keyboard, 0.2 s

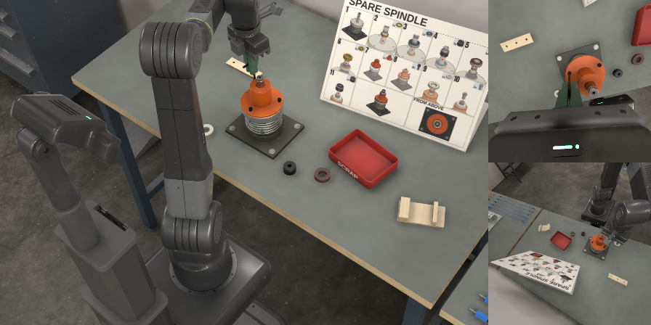R -79 1151 1218, 1 100 0, 62 0 -78, 4. Base. Camera 1349, -7 78 62, 100 9 0

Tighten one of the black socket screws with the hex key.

> f5 e7 x4
